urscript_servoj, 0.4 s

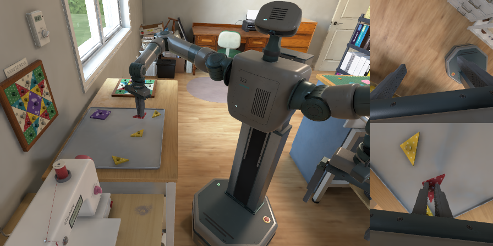R joints 59 99 -71 128 -93 78 23, 345 -536 915, 0 -1 -100, 12 -99 0, 14. L joints -13 119 20 120 117 -80 36, 440 434 1118, 0 0 -100, 0 -100 0, 128. Torso joints 700. Base. Camera 954 390 1594, -60 -57 -56, -71 70 5
servoj([1.0266, 1.7362, -1.2311, 2.2283, -1.6286, 1.3666, 0.3940]) # right
rq_move(226) # right
servoj([-0.2354, 2.0774, 0.3541, 2.0931, 2.0417, -1.3998, 0.6327]) # left
rq_move(0) # left
set_torso([0.700])
set_base([0.000, 0.000, 0.0000])

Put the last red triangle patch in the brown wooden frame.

servoj([1.0548, 1.8679, -1.3041, 2.1902, -1.5852, 1.3052, 0.5515]) # right
rq_move(241) # right
servoj([-0.2370, 2.0772, 0.3539, 2.0935, 2.0406, -1.3984, 0.6331]) # left
set_base([0.000, 0.000, 0.0005])
